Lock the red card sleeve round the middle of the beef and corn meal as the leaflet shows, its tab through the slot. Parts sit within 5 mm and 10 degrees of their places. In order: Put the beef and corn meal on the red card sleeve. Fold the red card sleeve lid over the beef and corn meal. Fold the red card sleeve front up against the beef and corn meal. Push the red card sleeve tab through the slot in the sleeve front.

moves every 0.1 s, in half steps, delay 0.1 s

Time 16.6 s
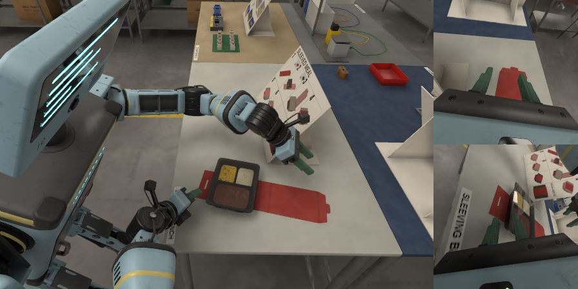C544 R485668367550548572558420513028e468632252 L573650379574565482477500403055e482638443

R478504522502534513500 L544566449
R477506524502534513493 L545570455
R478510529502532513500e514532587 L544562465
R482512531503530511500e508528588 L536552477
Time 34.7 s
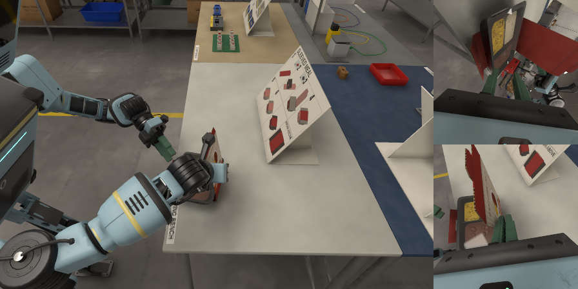C544 R502648375531570564595479478003e421620297 L463661395561539431538409482032e380678478

L489522475477518484500
L496520479480516479503
L503520483481516477500
L511518490484514479495
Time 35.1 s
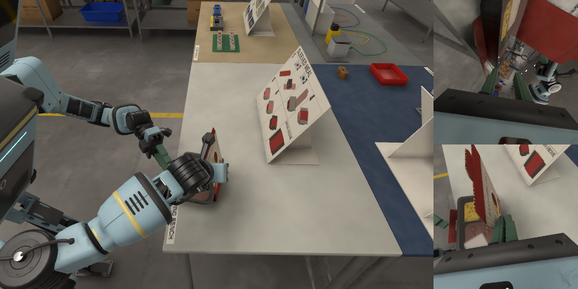C544 R502648375531570564595479478003e421620297 L462665390555518419523403494035e373681479

L517510494492508486500
R499498502 L519504495
R491490504
R481480505501498503500
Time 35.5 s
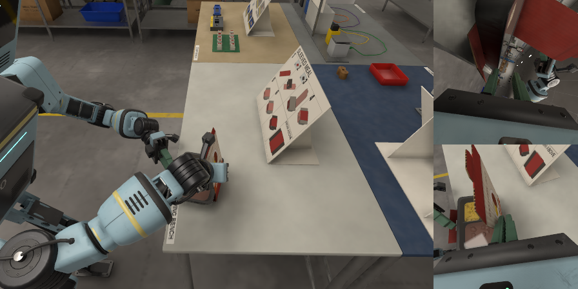C544 R502648375531570564595479478003e421620297 L465667390553512416517401497030e375681478

R473470507 L500500500
R466466510500498504500
R456480511500500507500
R451498513502500508500
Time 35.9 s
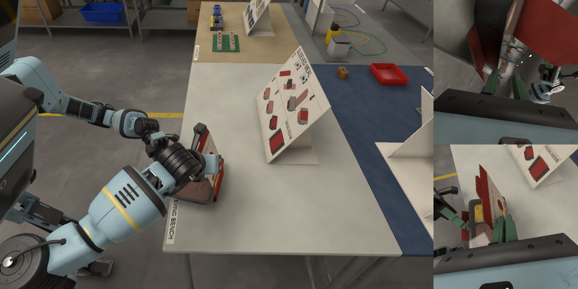C544 R494641378528571565596482478003e421617293 L465666390553512416517401497030e375681478

R448512514502500513500
R447522515502500517500e499504486 L497500501
R446536517501500522500e501510494 L484500511
R449546519501500526500e500520500 L468500523
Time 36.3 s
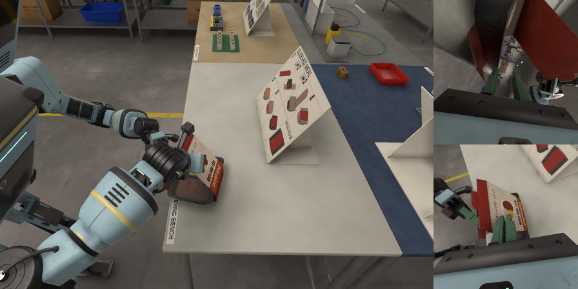C544 R483645380521573565597492478003e420618289 L465667390553512416517401497030e375681478

R455556522501498522500e499526502 L455500534
R461558523501498514500e497532501 L448504541500500500511
R470556519500500507500e499532502 L457504542
R477554515501500505500e499530502 L470506536501500503529
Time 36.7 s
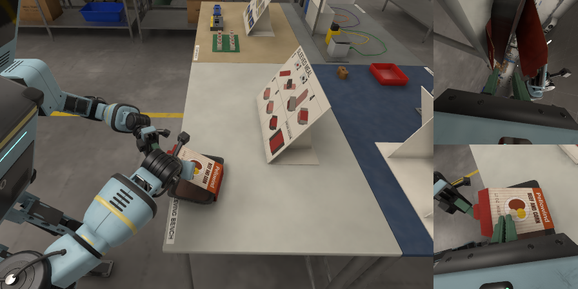C544 R474657385510574566597505478003e420623289 L455667398553512416517401496036e365678485

R484544511 L485506526
R489536510501500503500 L497506517501500503515
R490526508 L503506511500500504500
R491520504501500503500 L506504506
